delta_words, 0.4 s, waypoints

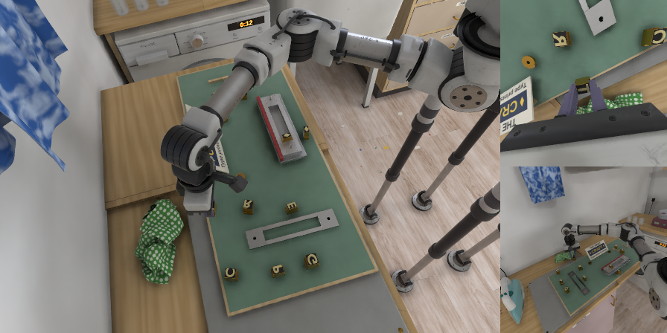R -147 681 331, 0 100 0, -3 0 -100, 23. Base. Camera 1624, -7 84 53, 100 8 0

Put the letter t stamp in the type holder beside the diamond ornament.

R right 23 up 34 away 31 cw 14 close 4
